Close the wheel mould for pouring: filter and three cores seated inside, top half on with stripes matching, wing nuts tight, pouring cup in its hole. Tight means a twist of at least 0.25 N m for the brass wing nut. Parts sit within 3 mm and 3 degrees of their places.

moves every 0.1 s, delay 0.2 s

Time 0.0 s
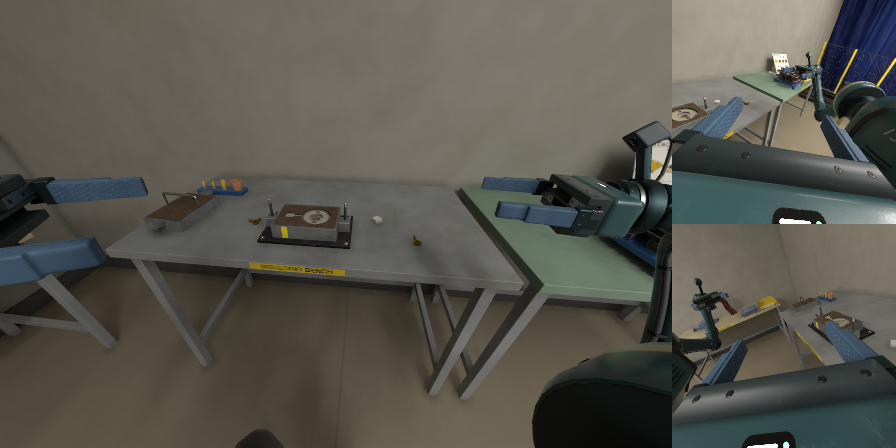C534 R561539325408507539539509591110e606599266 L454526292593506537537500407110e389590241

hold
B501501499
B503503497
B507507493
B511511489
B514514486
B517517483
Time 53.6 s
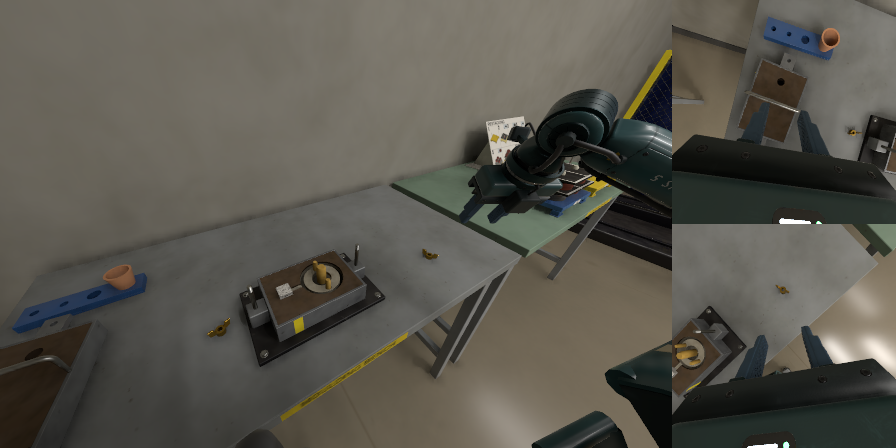C534 R574562345500590544600500500048e627542275 L373561287476589538584499555041e369542198

B494499541
B493499549
B492498556
B490498563
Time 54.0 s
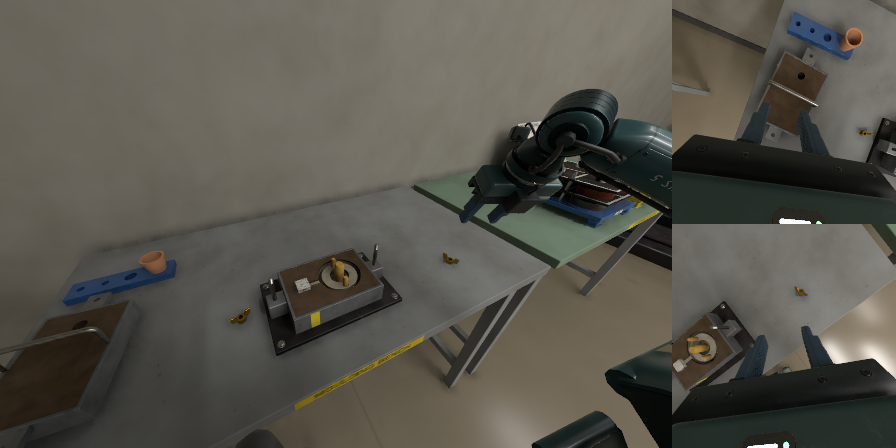C534 R574562345500590544600500500048e627542275 L373561287476589538583499555041e369542198

B489498569
B489498574
B489498577
B489498579
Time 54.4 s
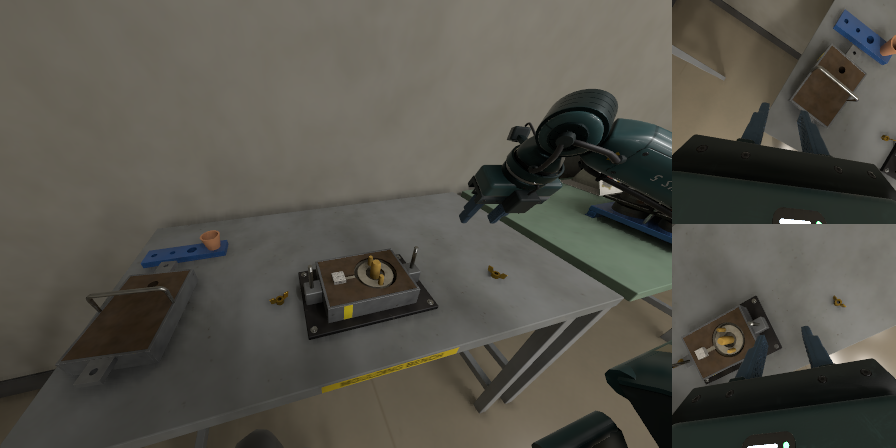C534 R574562345500590544600500500048e627542275 L373561287476589538584499555041e369542198

B488497581
B488497581
B488497580
B488498578
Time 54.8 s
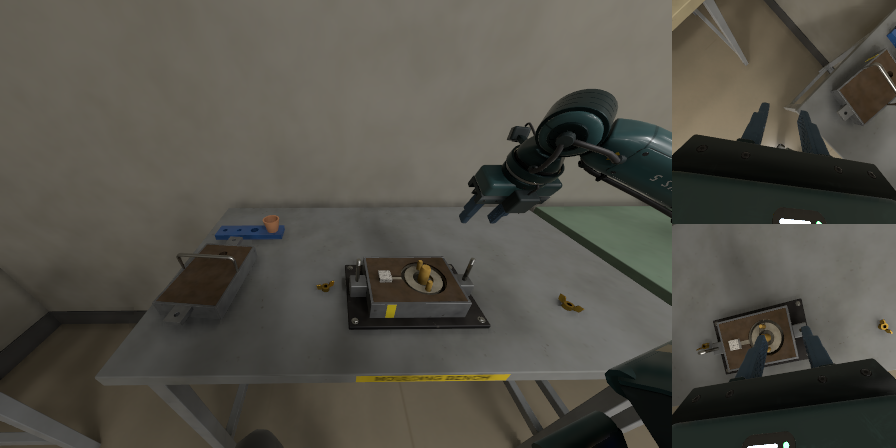C534 R574562345500590544600500500048e627542275 L373561287476589538584499555041e369542198

B489498575
B490498571
B490498565
B491498559
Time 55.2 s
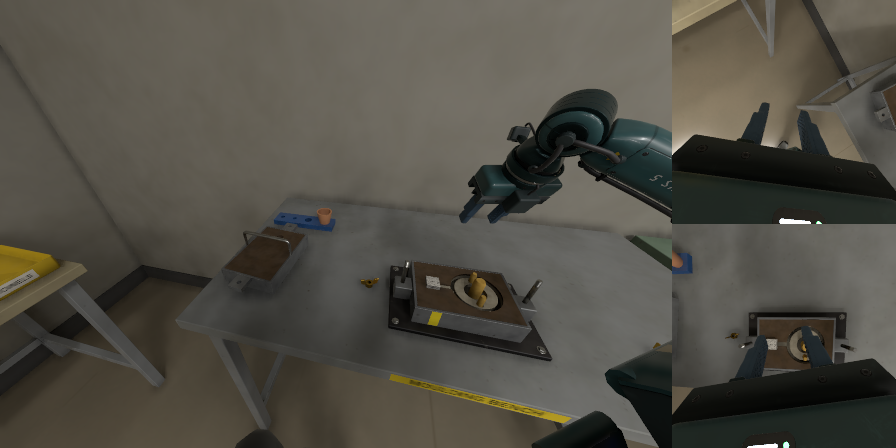C534 R574562345500590544600500500048e627542275 L373561287476589538584499555041e369542198

B492499552
B494499545
B495499536
B496499527
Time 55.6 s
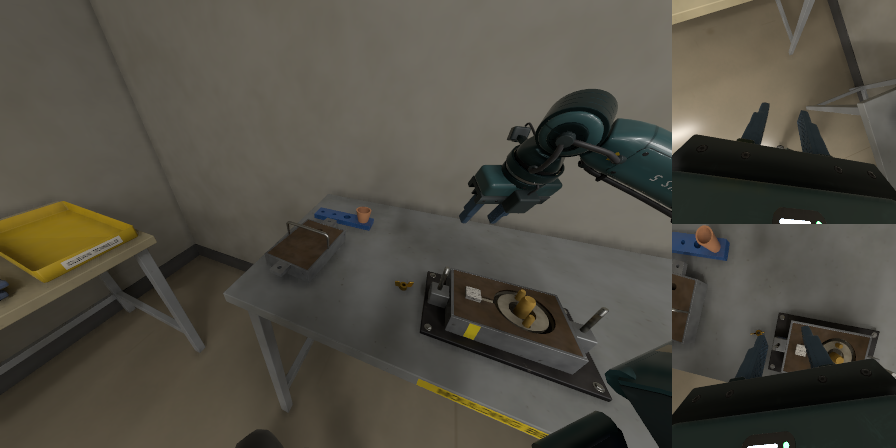C534 R574562345500590544600500500048e628542274 L373561287476589538584499555041e369542200

B497500517
B499500508
hold
hold
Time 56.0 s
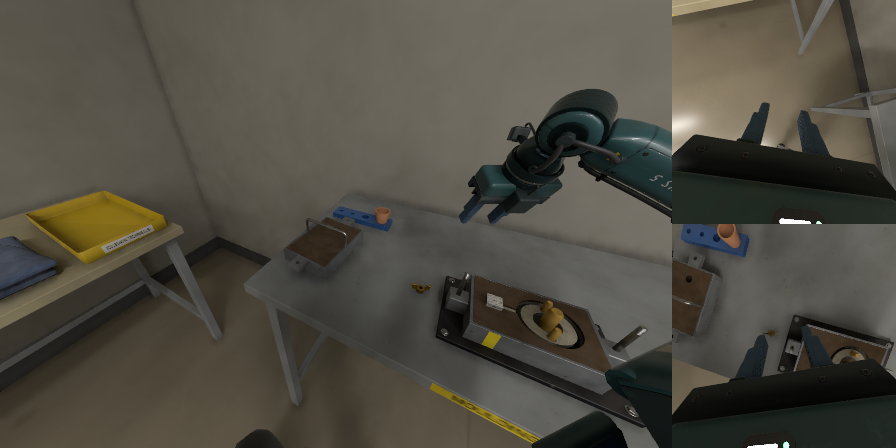C534 R574562345500590544600500500048e627542275 L373561287476589538584499555041e369542198

hold
hold
R488500512500497495489
R475500524501494491500
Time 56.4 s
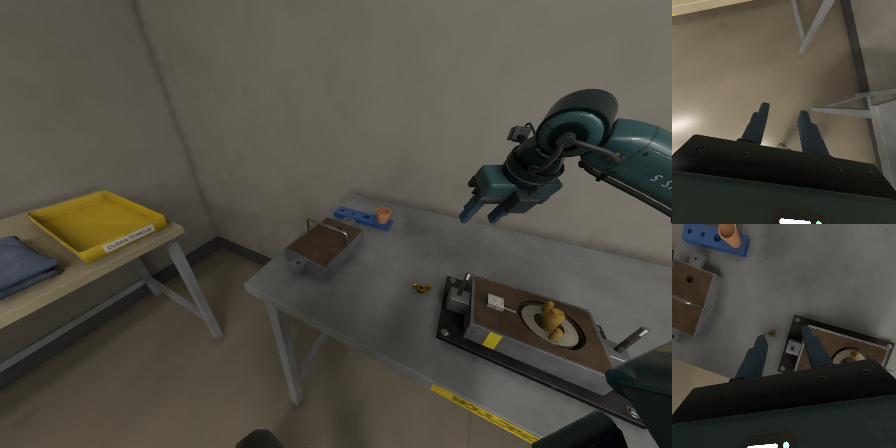C534 R574562345500590544600500500048e627542275 L373561287476589538584499555041e369542198

R465500533501493488500
R462500536501492486500
R461499537502492486500
R461499538502492486500e455496542
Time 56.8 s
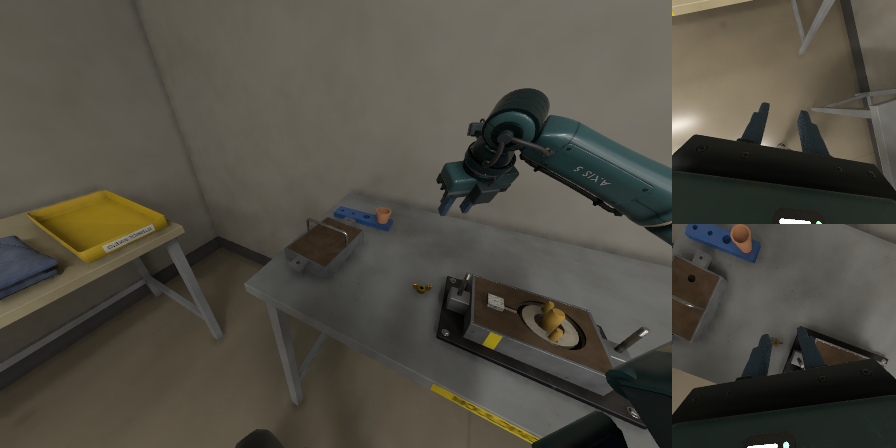C534 R559562360512588546597481511037e614544296 L373561287476589538583499555041e369542198

R461499538502491486500e455493536
R461498538502491486500e452492532
R461499538502491486500e451492527
R460499537502491486500
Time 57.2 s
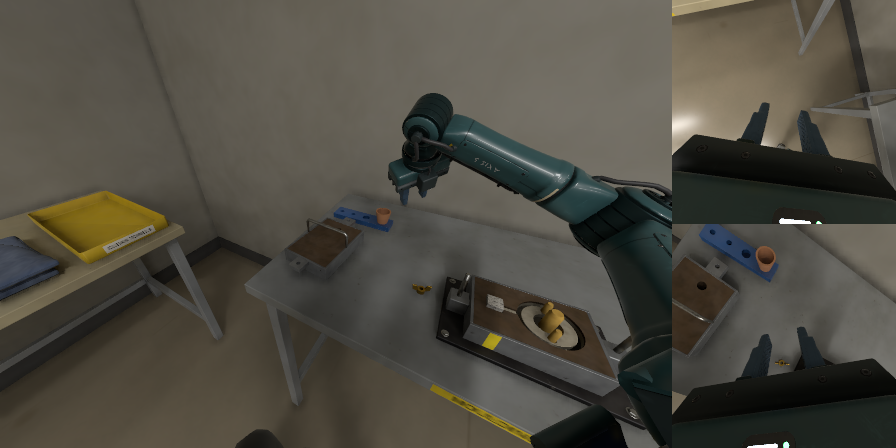C534 R544562374523584549590463521037e594542313 L373561287476589538583499555041e369542198

R459501534503490484500
R457505530503489483500
R455514523502489483500
R454520514502490484500
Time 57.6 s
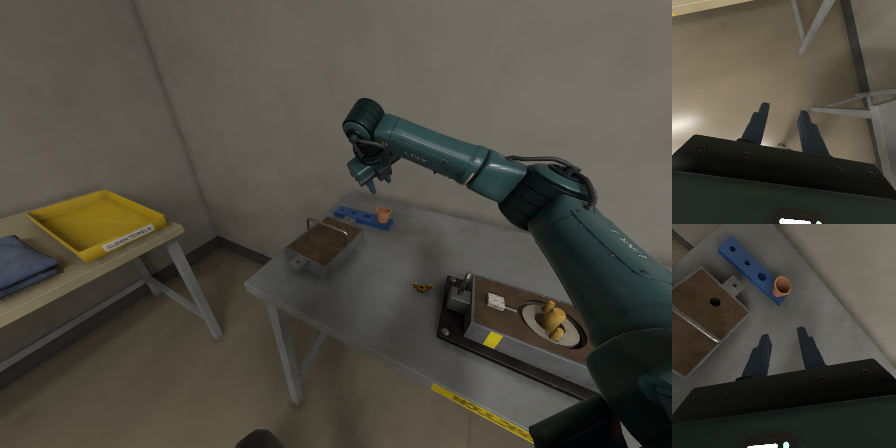C534 R524563389536575556573440534037e571537321 L373560287476589538584499555041e369542198

R456527503502490485500
R458532494502491486500e461508501
R461535488502491486500e464507499
R463534485502491486500e465510497
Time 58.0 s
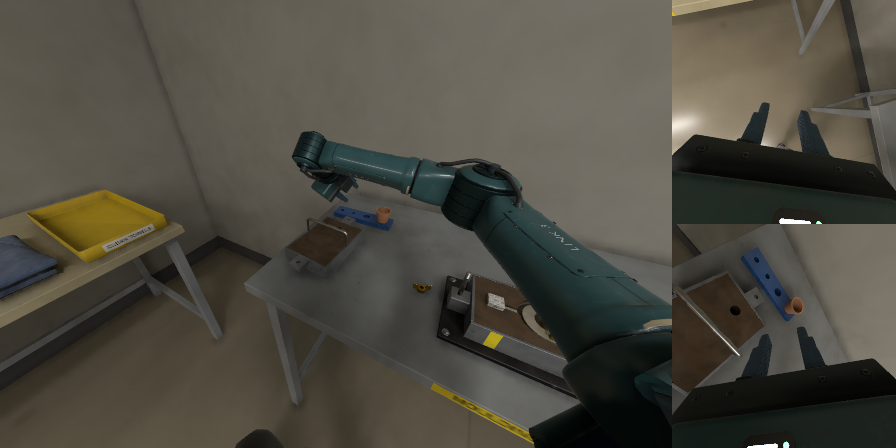C534 R507574390543566562555427540037e551540323 L373561287476589538584499555041e369542198

R466535484501491486500e465510495 Le500502500
R469532487501492488500e466506494
R483525497501495492500
R496520506500498496500
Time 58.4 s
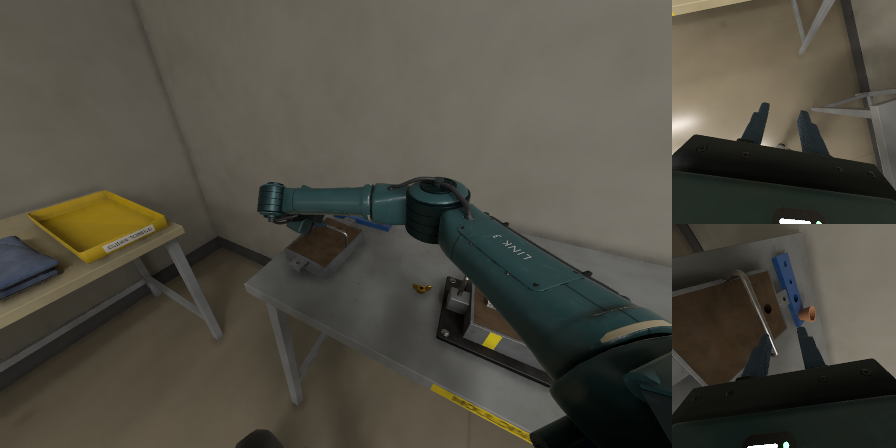C534 R492588384547555569533416544037e536544321 L373561287476589538583499555041e369542198

R502512507
hold
hold
hold
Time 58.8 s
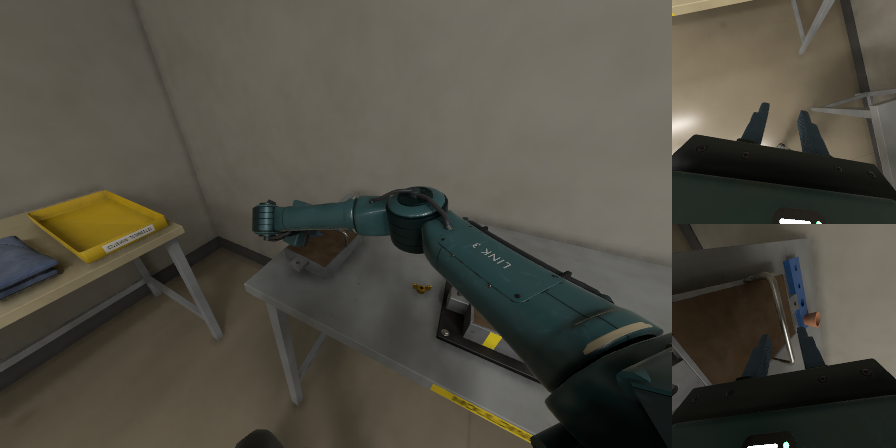C534 R491594386548553570529415544037e533547320 L373561287476589538584499555041e369542198

hold
R505505507500499500500
R509510514
R512513517
R511513517
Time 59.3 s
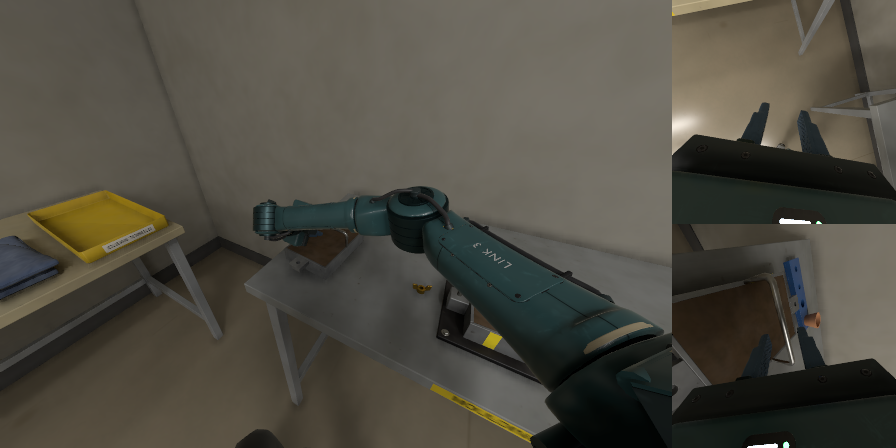C534 R493596389547553570529415545037e534548320 L373561287476589538584499555041e369542198

R510511515501500500500
R508509512
R505506508
hold
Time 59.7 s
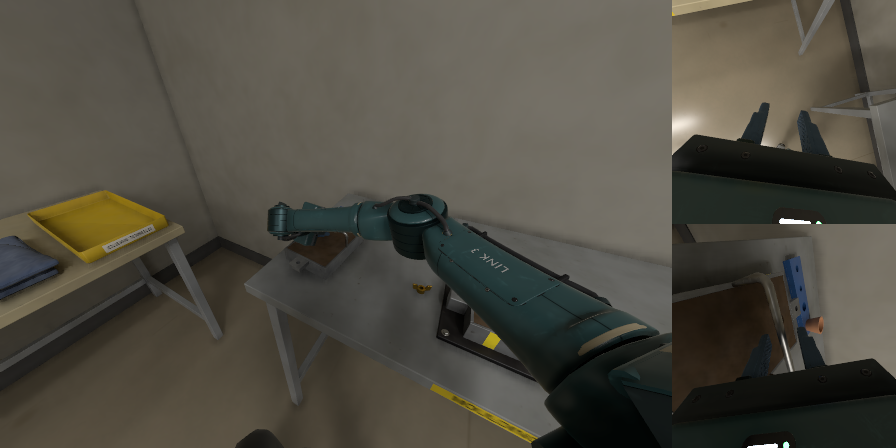C534 R497600395547553571529415544037e534551320 L373561287476589538584499555041e369542198

hold
hold
R500499500500500500463
hold
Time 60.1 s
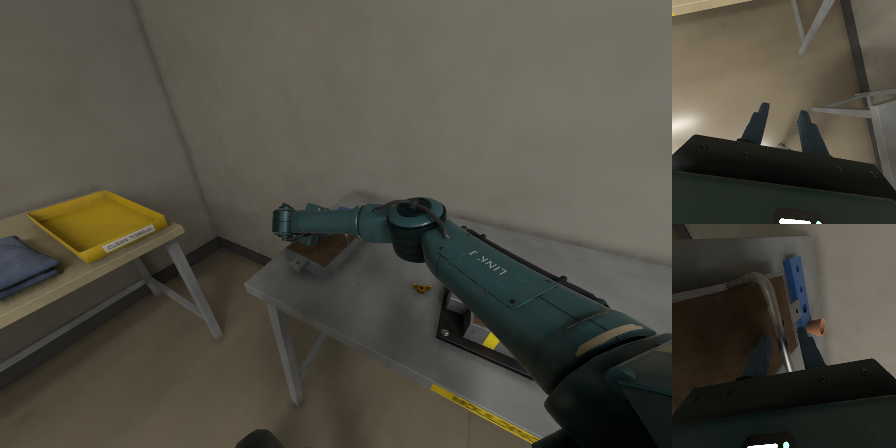C534 R497601396547552571529415544037e534551320 L373561287476589538584499555041e369542198

hold
hold
hold
hold
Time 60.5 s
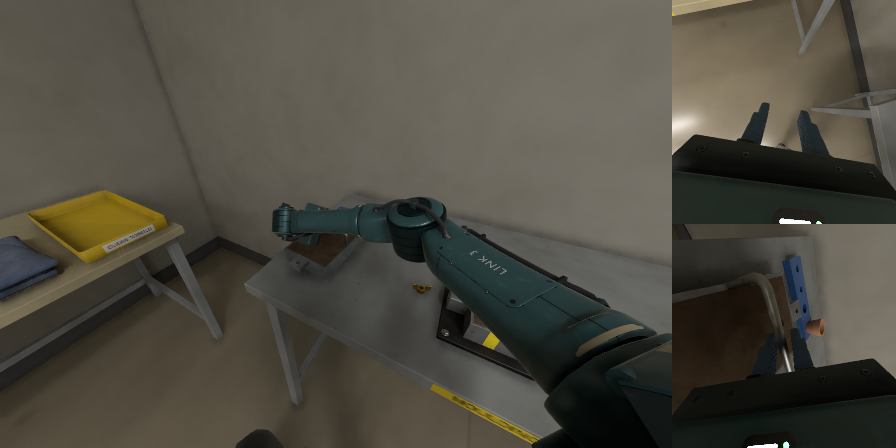C534 R497601396547552571529415544012e534551320 L373561287476589538584499555041e369542198

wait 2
R500493500
R500484500
R500471500
R500459500
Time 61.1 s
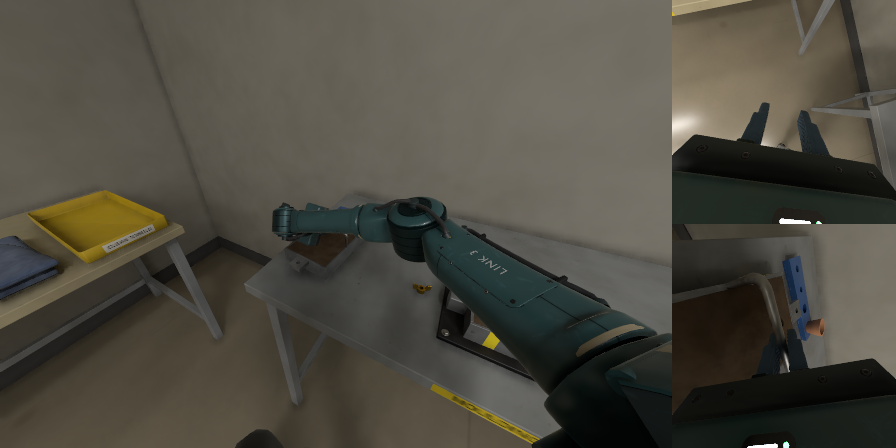C534 R497601395547553571529415544012e535550320 L373561287476589538584499555041e369542197

R498455497
R498463497
R499470498
R500477499
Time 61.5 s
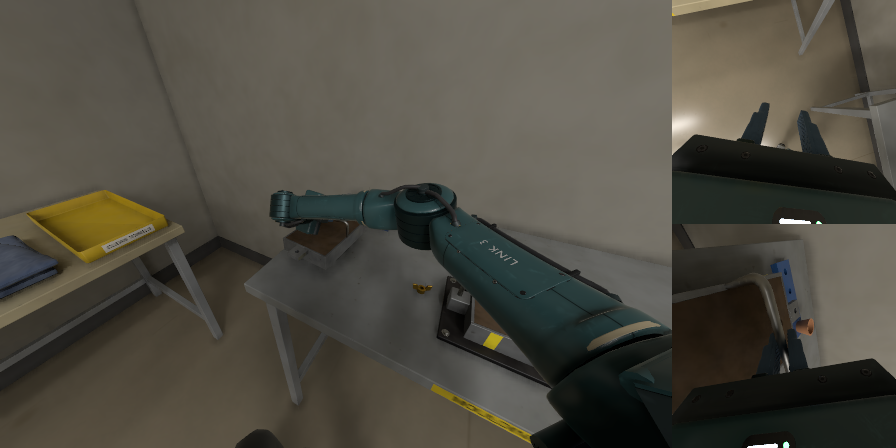C534 R497589395547553570528415545012e537543321 L373561287476589538584499555041e369542197

R500484498
R499489498
hold
hold
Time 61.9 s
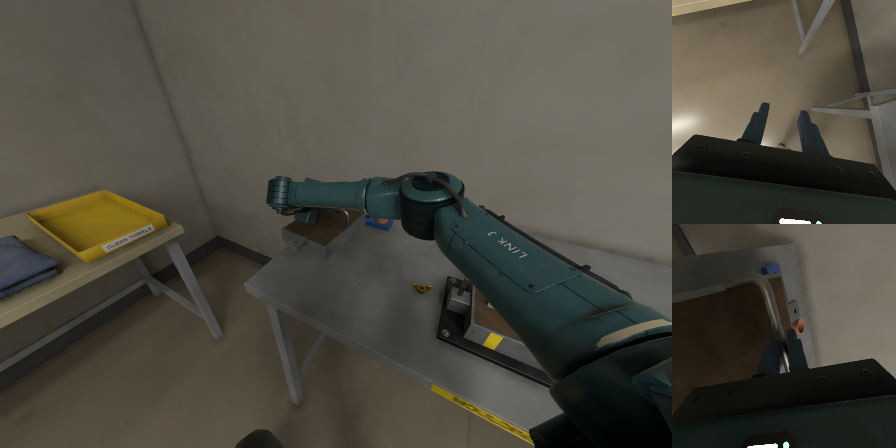C534 R498583395547553570529415545012e537541321 L373561287476589538584499555041e369542197

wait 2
R499490498
R499489497
R499488497
hold
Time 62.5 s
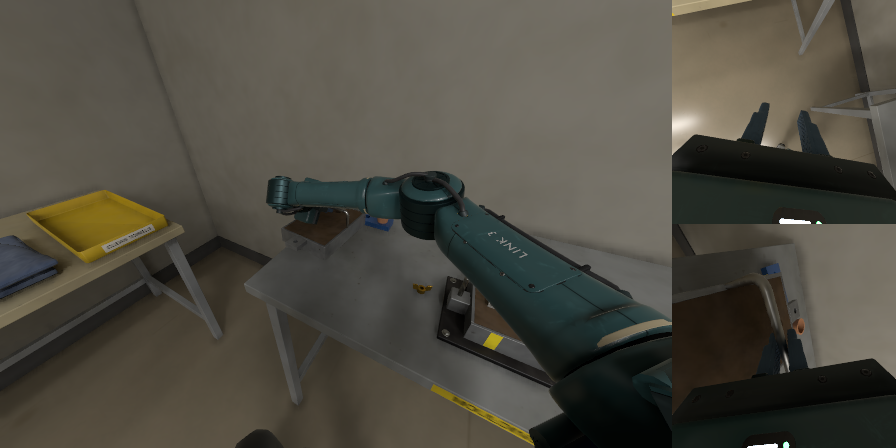C534 R498583395547553570528415545012e537541321 L373561286476589538584499555041e369542197

hold
hold
hold
B498497500
B494492500
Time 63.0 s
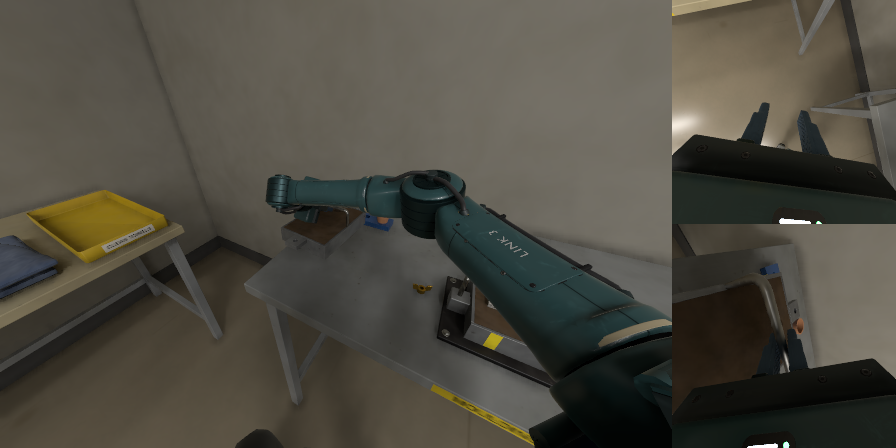C534 R498582395547553570529415545012e537541321 L373561286476589538584499555041e369542197

B490486499
B486481499
R501491498 B482476499
B479472499
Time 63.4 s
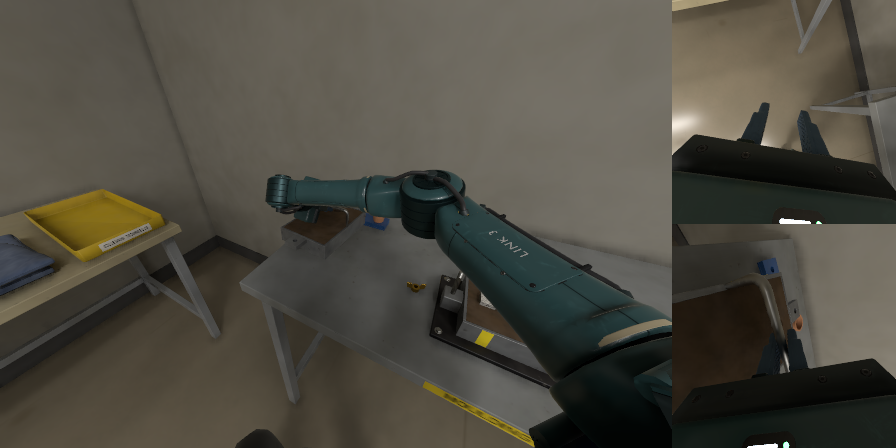C534 R498582395547553570529415545012e536540321 L373561286476589538584499555041e368542198

B476469499
B474466499
B473464499
B473464499
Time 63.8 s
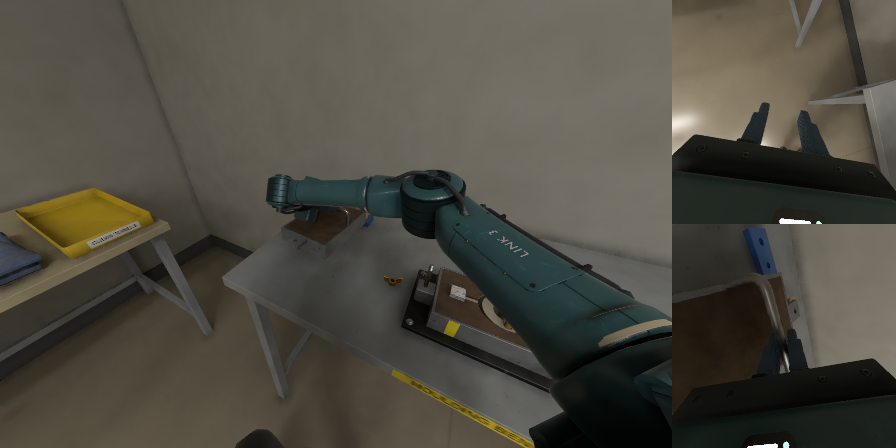C534 R498582395547553570529415545012e538540321 L373561286476589538584499555041e369542197

B474465499
B475466499
B476467499
B478470499
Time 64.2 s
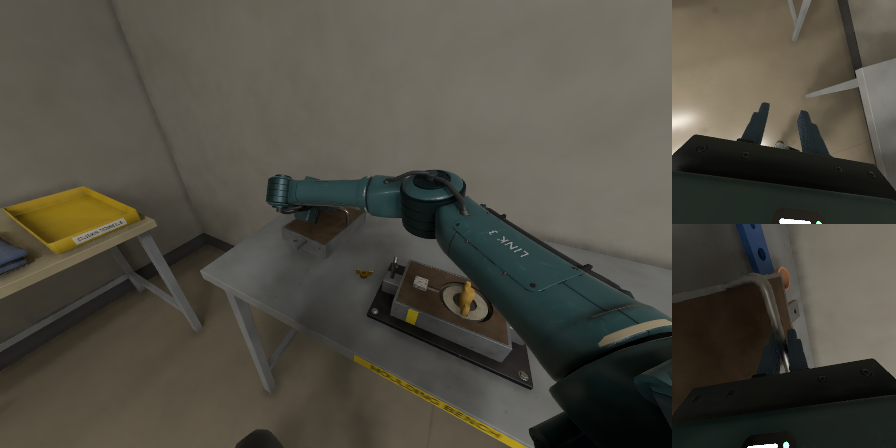C534 R498582395547553570528415545012e538541321 L373561287476589538584499555041e369542197

B480474499
B484479499
B488484500
B492489500
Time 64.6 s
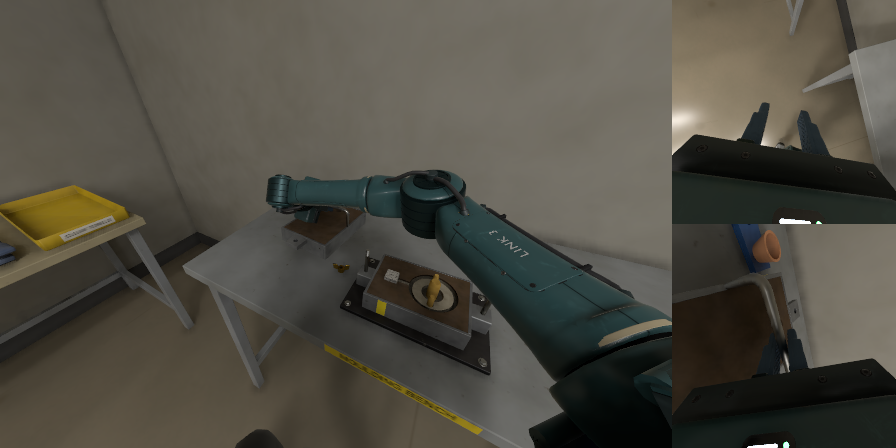C534 R498582395547553570528415545012e536541321 L373561287476589538583499555041e368542198

hold
hold
hold
hold
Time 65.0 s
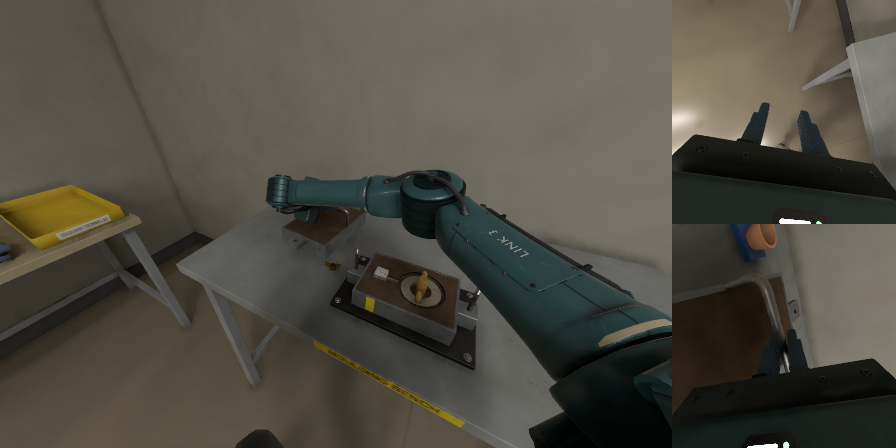C534 R498582395547553570528415545012e537541321 L373561286476589538583499555041e369542197

hold
hold
hold
R499485497500496500500
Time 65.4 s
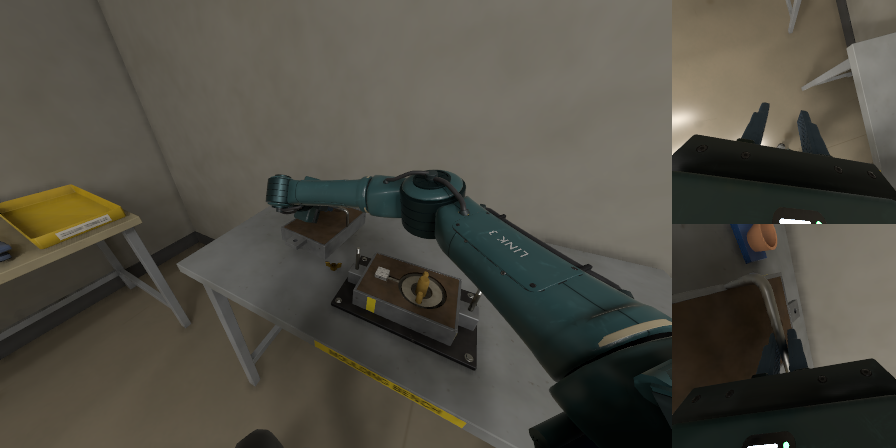C534 R498582395547553570529415545012e537541321 L373561286476589538584499555041e369542197

R498475497500491500500
R500462497500486501500
R502456494501484501500
R508455488501482501500
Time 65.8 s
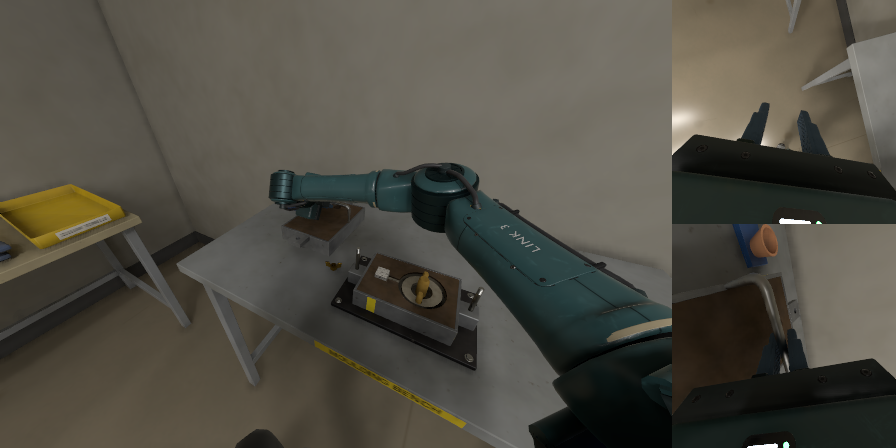C534 R497576395538554575523416549012e545536322 L373561286476589538584499555041e369542197

R512460482500481501500
R514468481500482500500
R512477482501482500500
R510483482501482501500
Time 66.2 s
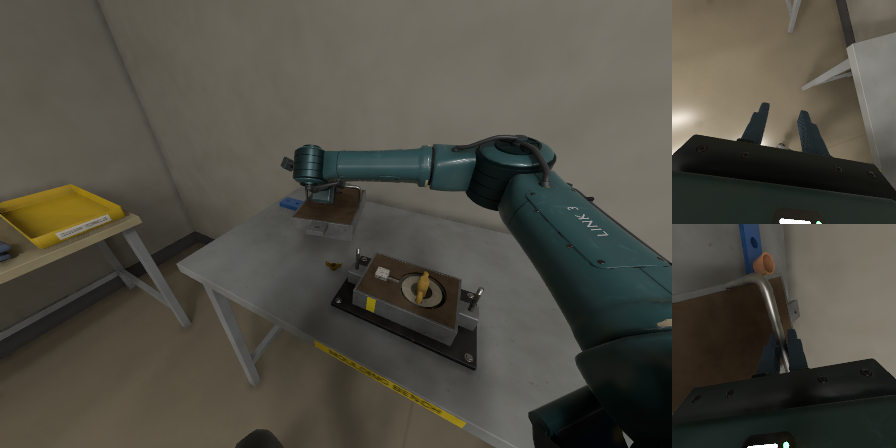C534 R503562389512554583506416554012e566528320 L373561287476589538584499555041e369542197

R512485480500482501500
R516487476500481501500
R521489472501481501500
R523491469501481501500
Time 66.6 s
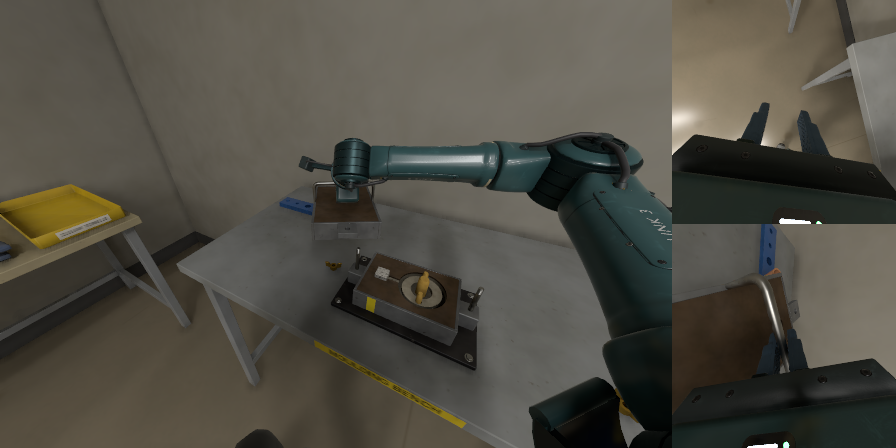C534 R508560382491554583493416554012e586528314 L373561287476589538584499555041e369542197

R524491468500481501500
R524491467500481501500e546507463
R524490466501482501500e544509459
R524491466501482502500e540513456
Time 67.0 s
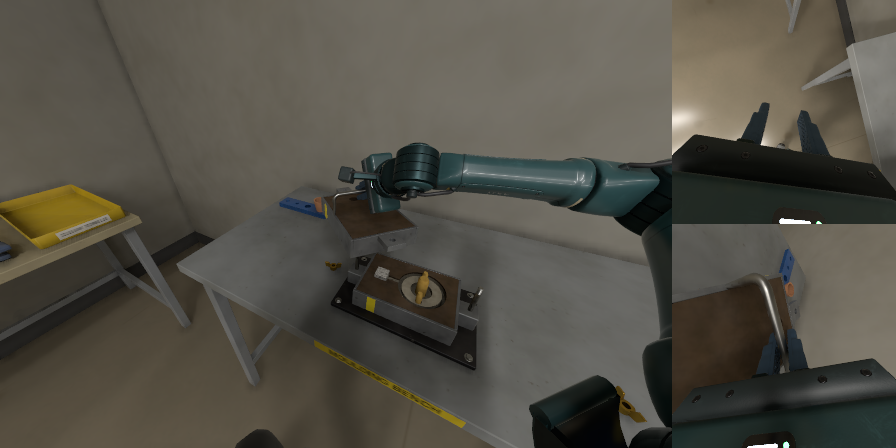C534 R519560369467555577478416550012e608532300 L373561287476589538584499555041e369542197

R523491467501481502500e533515456
R521492470501481501500
R519492473501481501500
R516492476501481502500
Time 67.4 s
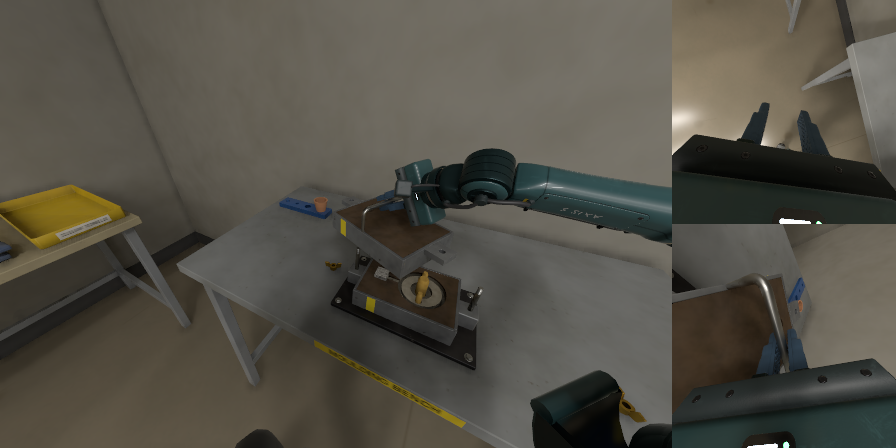C534 R529561356446555564465416542012e623539282 L373561287476589538584499555041e369542197

R514492478501482502500
R516496477501485502500
R518501477501489502500
R513510484500491501500
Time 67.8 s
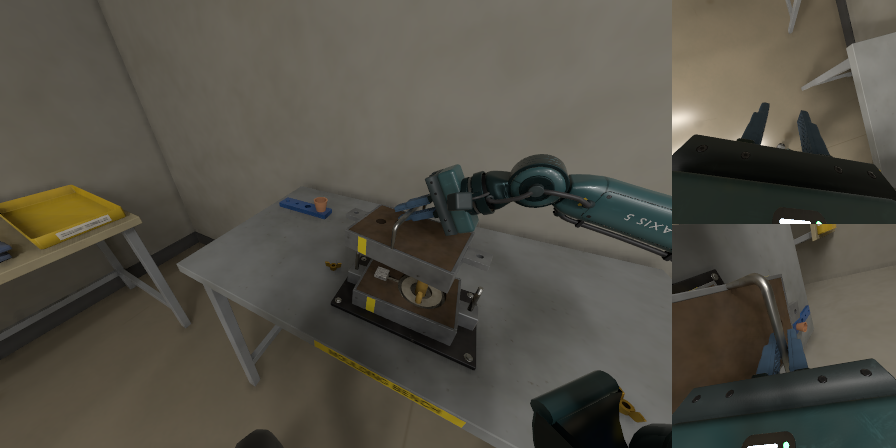C534 R538562345430554546455416531012e629544268 L373561287476589538584499555041e369542197

R504516493500493501500
R499516499500496501500
R500511499
R501502498
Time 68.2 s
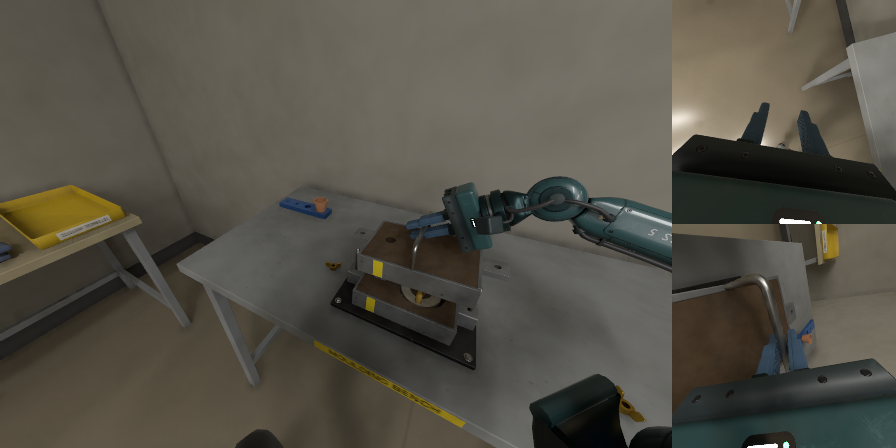C534 R539571342425554539453416526012e630546263 L373561287476589538584499555041e369542197

R501496497500500500500
hold
hold
hold
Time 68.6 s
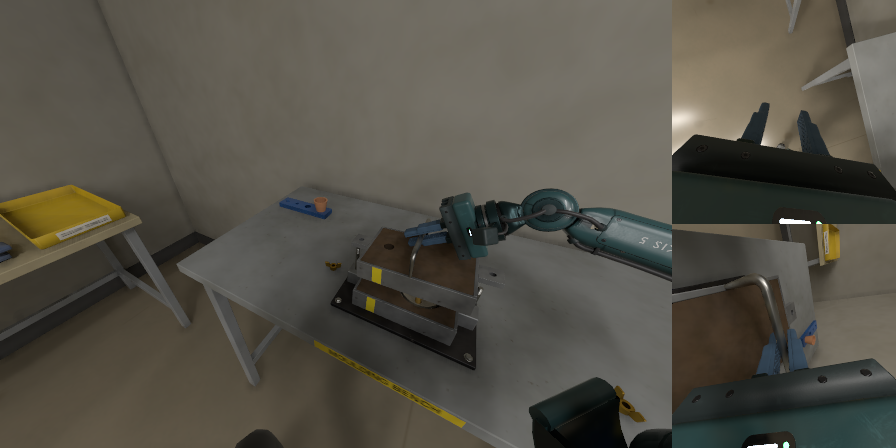C534 R539572342425554539453416527012e630546263 L373561287476589538584499555041e369542197

hold
hold
R500494499
R500495499
R500495499
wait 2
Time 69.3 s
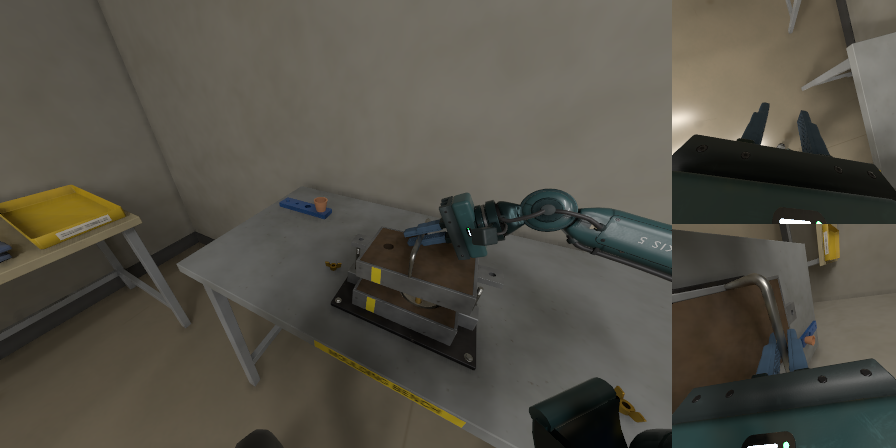C534 R539573342425553539454416527012e630546263 L373561287476589538584499555041e369542197

R500495499502499502500
R500497499504498504500
R500498499504498504500
R500497499503498504500
hold
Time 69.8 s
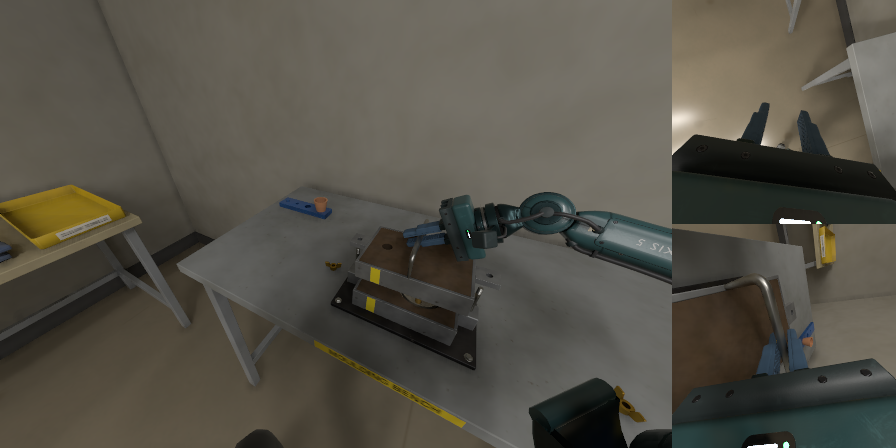C534 R539574342422549539456413523012e630547262 L373561287476589538584499555041e369542197

R501495499501500501500
hold
R501494498501500500500
hold
